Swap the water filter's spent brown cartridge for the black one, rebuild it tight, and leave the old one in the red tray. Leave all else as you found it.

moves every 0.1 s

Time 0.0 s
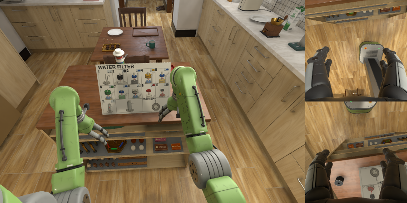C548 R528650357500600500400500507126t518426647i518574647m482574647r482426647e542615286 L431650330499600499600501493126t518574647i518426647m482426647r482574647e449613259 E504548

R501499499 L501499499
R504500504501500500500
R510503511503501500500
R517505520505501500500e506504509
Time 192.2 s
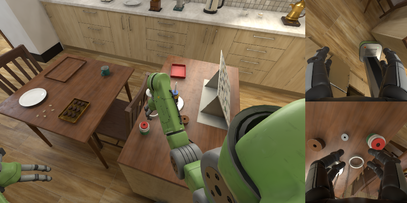C550 R504668365499600506402501479058t518463646i518537647m482537646r482463646e529629292 L388649278500600499588501547126t518574647i518426647m482426647r482574647e440613227 E472550

R455515483492500499500e483494507
R460513485495500500500e486497504
R470509489e490501502
R481506492e494503500
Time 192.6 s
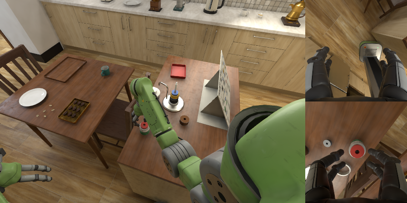C550 R488673360501600500402501479058t518463646i518537647m482537646r482463646e524628293 L388650278500600499588501547126t518574647i518426647m482426647r482574647e441613227 E472550

R492502496
hold
hold
R501499499
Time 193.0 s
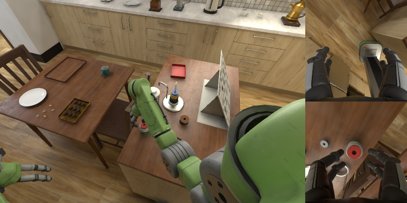C550 R487674359500600500402500479058t518463646i518537647m482537646r482463646e523628293 L388649278500600499588501547126t518574647i518426647m482426647r482574647e440613227 E472550

hold
hold
hold
R501499500
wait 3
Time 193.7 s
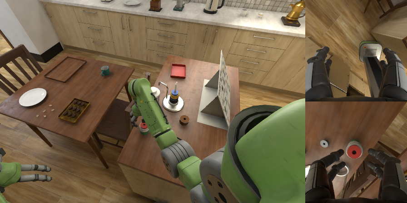C550 R487674359500600500402500479058t518463646i518537647m482537646r482463646e523628293 L388649278500600499588501547126t518574647i518426647m482426647r482574647e440613227 E472550

R502508498
R503518497
R503526498
R502529499
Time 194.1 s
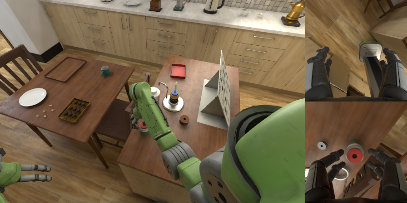C550 R488680359500600500402500479058t518463646i518537647m482537646r482463646e523631292 L388649278500600499588501547126t518574647i518426647m482426647r482574647e440613228 E472550

R502530499
R501526499
R502519499
R502514499
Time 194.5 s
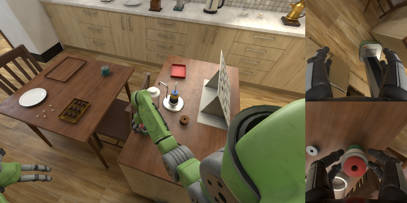C550 R488691359500600499402500478058t518463646i518537647m482537646r482463646e524634291 L388649278500600499588501547126t518574647i518426647m482426647r482574647e440613227 E472550

R502510499
R502508498
R501505499
hold
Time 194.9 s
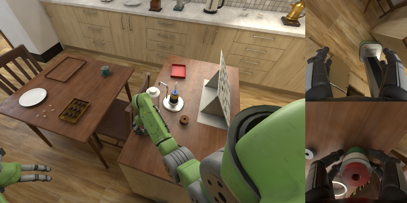C550 R489695359500600500402500479058t518463646i518537647m482537646r482463646e524635291 L388649278500600499588501547126t518574647i518426647m482426647r482574647e440613227 E472550

hold
hold
R501499500t500505500i500495500m500495500r500505500
R501498500
Ri500495499m500495500
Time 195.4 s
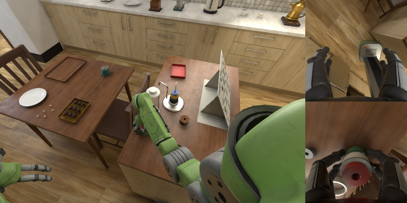C550 R489695359500600500402500478050t518467646i518533647m482533646r482467646e524635291 L388649278500600499588501547126t518574647i518426647m482426647r482574647e440613227 E472550

Rt500504500i500495500m500495500r500505500
Rt500504500i500495500m500495500r500505500
Rt500504500i500495500m500495500
Rt500504500i500495500m500495500r500505500
Rt500502500m500497500r500503500
Rt500507498i500489497m500489497r500511497
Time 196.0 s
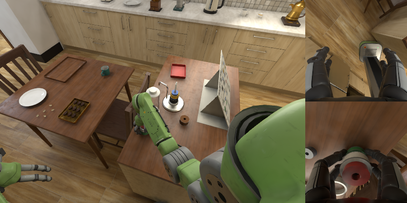C550 R489695359500600500402500479041t518471647i518528647m482529647r482471647e524635291 L388649278500600499588501547126t518574647i518426647m482426647r482574647e440613228 E472550

Rt500512496i500482494m500482494r500518494
Rt500514496i500480494m500480494r500520494
Ri500481494
R500497500
R500490499
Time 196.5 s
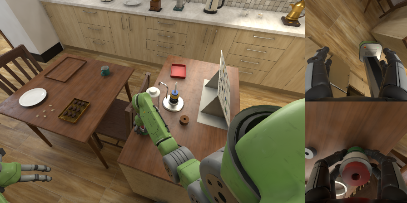C550 R489695359500600500402500479038t519473646i518527646m482527646r482473646e524635291 L388649278500600499588501547126t518574647i518426647m482426647r482574647e440613227 E472550

R501480499
R506473500
R512468501
R523465503
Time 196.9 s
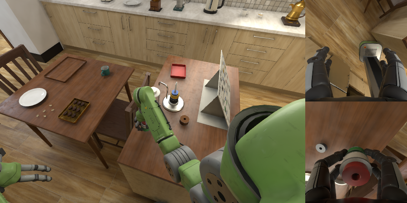C550 R492683359500600500402500478038t519473646i518527646m482527646r482473646e525633291 L388649278500600499588501547126t518574647i518426647m482426647r482574647e440613227 E472550

R532464505
R537464508500498500500
R537463510500496499500
R535463514499495499500
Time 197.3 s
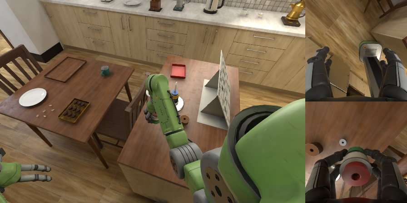C550 R506668363499600501403500475038t519473646i518527646m482527646r482473646e529628292 L388649278500600499588501547126t518574647i518426647m482426647r482574647e440613227 E472550

R533465518499495499500
R533466521500494499500
R533468521500493499500
R531469525500492500500
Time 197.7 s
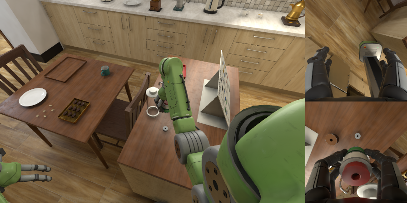C550 R520655372500600500406500466038t519473646i518527646m482527646r482473646e532617299 L388649278500600499588501547126t518574647i518426647m482426647r482574647e440613227 E472550

R528469530500492500500
R525472535500492499500
R523476539500492499500
R518481543501493500500e505468539 Le499501501
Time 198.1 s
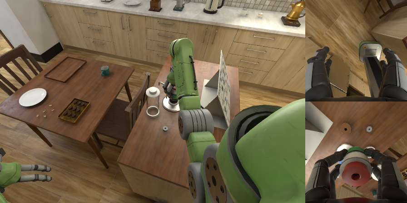C550 R530644388500600499411499455038t519473646i518527646m482527646r482473646e535606313 L388649278500600499588501547126t518574647i518426647m482426647r482574647e440613227 E472550

R514485547501494500500
R510492547502495500500
R508497544502495500500
R505500534
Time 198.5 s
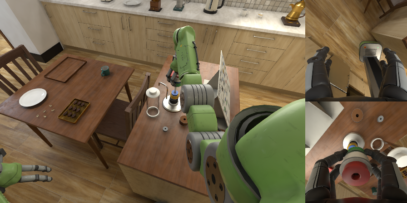C551 R534643407500600498414499448038t519473646i518527646m482527646r482473646e536594330 L388650278500600499588501547126t518574647i518426647m482426647r482574647e440614227 E472550

R502501523
R500501510
R499499502
hold
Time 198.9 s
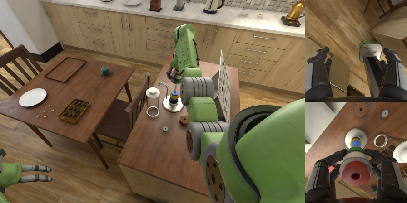C551 R535643412500600499414499448038t519473646i518527646m482527646r482473646e537591335 L388650277500600499588501547126t518574647i518426647m482426647r482574647e440614227 E472550

R499499498
hold
hold
hold
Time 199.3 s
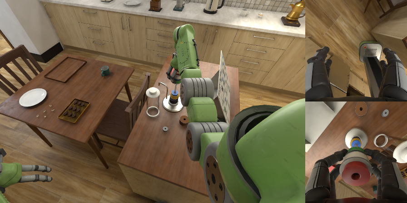C551 R535643412500600500414500448038t519473646i518527646m482527646r482473646e537592335 L388650278500600499588501547126t518574647i518426647m482426647r482574647e440614227 E472550

R499500498
hold
hold
hold
R500503497
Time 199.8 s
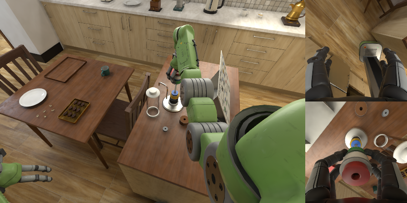C551 R535644412500600500414500448038t519473646i518527646m482527646r482473646e537592335 L388650278500600499588501547126t518574647i518426647m482426647r482574647e440614227 E472550

R501507496
R501510496
R501509498
R500509498
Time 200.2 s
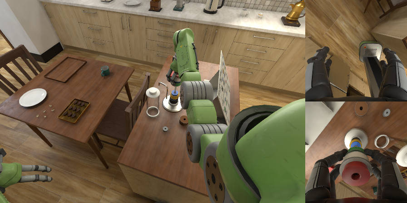C551 R535648411500600500414500448038t519473646i518527646m482527646r482473646e537595335 L388650278500600499588501547126t518574647i518426647m482426647r482574647e440614227 E472550

R500507498
R499507497
R499507497
R499504498
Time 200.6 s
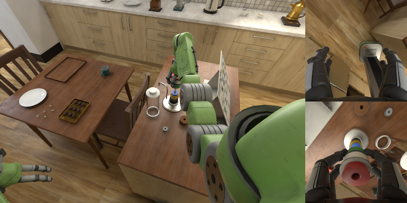C551 R535652411500600500414500448038t519473646i518527646m482527646r482473646e537597334 L388650278500600499588501547126t518574647i518426647m482426647r482574647e440614227 E472550

hold
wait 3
R499497498
R499496498
hold
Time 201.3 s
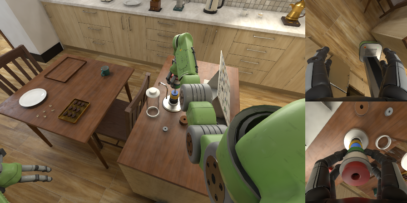C551 R535652411500600500414500448038t519473646i518527646m482527646r482473646e537597334 L388650278500600499588501547126t518574647i518426647m482426647r482574647e440614227 E472550

hold
hold
R499503497
R499509496i501482494m501482494r501519494
R499513496i501482495m501482495r501519495
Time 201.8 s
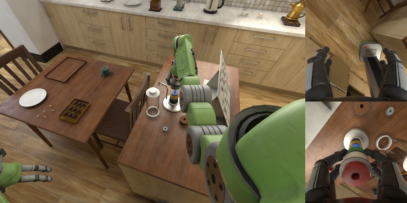C551 R535655411500600500414500448037t519473646i518526646m482526646r482472646e537598334 L388650278500600499588501547126t518574647i518426647m482426647r482574647e440614227 E472550

R500513497i501482495m501482495r501519495
R500514497i501482495m501482495r501519495
R500514498i501482494m501482494r501519494
R500515498i501482494m501482494r501519494
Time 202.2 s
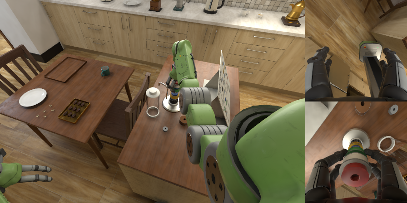C551 R535661411500600500414500448037t519473646i518526646m482526646r482472646e537601333 L388650278500600499588501547126t518574647i518426647m482426647r482574647e440614227 E472550

R500515498i501482494m501482494r501519494
R500512498i501482495m501482495r501519495
R500508498i502482495m501482495r501519495
R500504498i502482494m502482494r502519494
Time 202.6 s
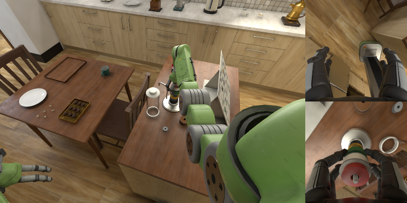C551 R535666411500600500414500448037t519473646i518526646m482526646r482472646e537603333 L388650278500600499588501547126t518574647i518426647m482426647r482574647e440614227 E472550

Ri502482494m502482494r502519494
Ri502482494m502482494r502519494
Ri502482494m502482494r502519494
Ri502482494m502482494r502519494
Ri502482494m502482494r502519494
Ri502482494m502482494r502519494
R501498498i502482494m502482494r502519494
Ri502482495m502482495r502519494
Ri502482495m502482495r502519495
Ri502482494m502482494r502519494
Ri502482494m502482494r502519494
Rt499506499i501491498m501491498r501510498
Rt500499500i500500501m500499500r500500501
Ri500501500m500501500r500499500
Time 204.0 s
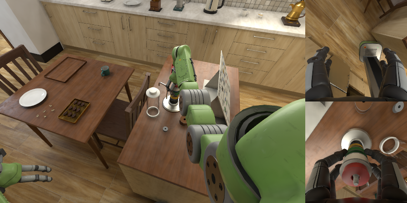C551 R535667411500600500414500448040t519472646i518528647m482528646r482471647e537603333 L388650278500600499588501547126t518574647i518426647m482426647r482574647e440614227 E472550

Rt500499500i500501500m500501500r500499500
Rt500498500i500502500m500502500r500498500
Rt500497500i500502500m500502500r500498500
Rt500493500i500508500m500508500r500492500
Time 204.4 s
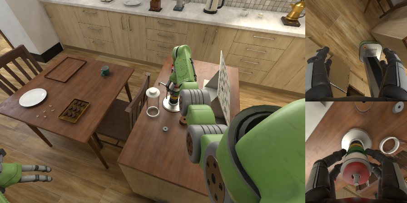C551 R535667411500600500414500448045t519469646i518530647m482531647r482469647e537603333 L388650278500600499588501547126t518574647i518426647m482426647r482574647e440614227 E472550

Rm500509500
Rm500506500r500495500
Rm500502500
Rt500499500
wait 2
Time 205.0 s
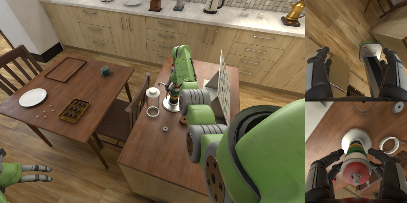C551 R535667411500600500414500448057t519463646i518537647m482538647r482463647e537603334 L388650278500600499588501547126t518574647i518426647m482426647r482574647e440614227 E472550

R500489498
R500478498
R500468499
R500463500
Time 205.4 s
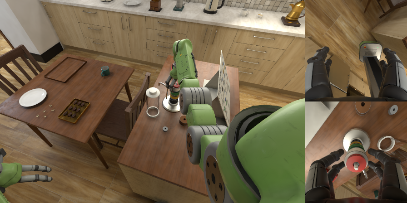C551 R535657411500600500414500448057t519463646i518537647m482538647r482463647e537601333 L388650278500600499588501547126t518574647i518426647m482426647r482574647e440614227 E472550

R500462499
R500466497
R499472494
R498477491
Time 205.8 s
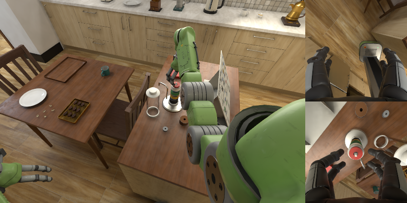C551 R535644410500600500414500448057t519463646i518537647m482538647r482463647e537595334 L388650278500600499588501547126t518574647i518426647m482426647r482574647e440614227 E472550

R498485480
R497493468500500500500
R494505457501500500500
R491516452501500501500
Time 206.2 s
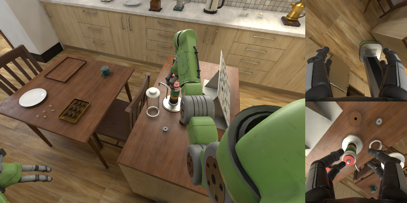C551 R533643396499600503414501448057t519463646i518537647m482538647r482463647e537600323 L388650278500600499588501547126t518574647i518426647m482426647r482574647e440614227 E472550

R488529453
R485538458500500501500
R483543462500500501500
R482543466500500501500
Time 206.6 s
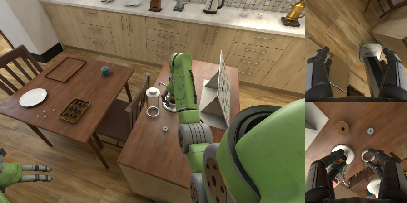C550 R527658380498600504414500449057t519463646i518537647m482538647r482463647e535615306 L388650278500600499588501547126t518574647i518426647m482426647r482574647e440614228 E472550

R482545468501500501500
R483546469
R484544472501500501500
R487540477
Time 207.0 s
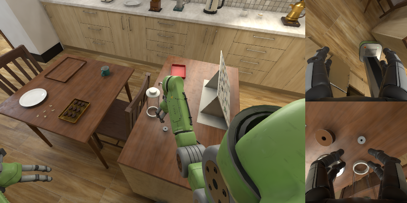C550 R520677369497600506414500448057t519463646i518537647m482538647r482463647e534628292 L388650278500600499588501547126t518574647i518426647m482426647r482574647e440614228 E472550

R490531483
R493520488
R497509494
hold
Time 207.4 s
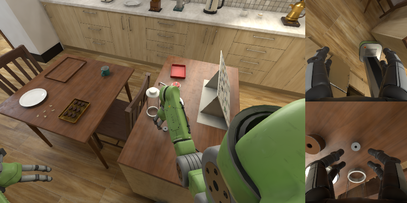C550 R517685364497600505414500448057t519463646i518537647m482538647r482463647e534633286 L388650278500600499588501547126t518574647i518426647m482426647r482574647e440614228 E472550

R500499499
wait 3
R501500500
hold
R501500500
